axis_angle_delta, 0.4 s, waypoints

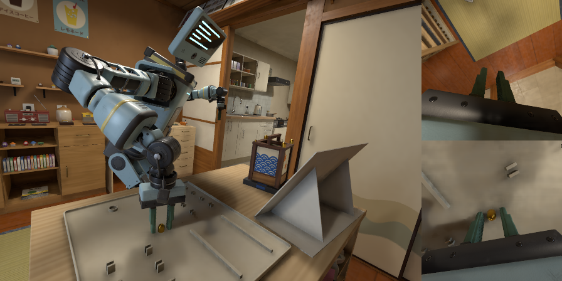R 172 -624 20, 0 1 -100, -90 -43 0, 32. L 380 434 239, 0 0 -100, -1 100 0, 20. Base. Camera 265 -1092 360, 4 98 -19, 100 -2 9

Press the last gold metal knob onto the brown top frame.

right position: 0.0 0.0 0.0; gripper: 0.0
base: 0.0 0.0 0.0
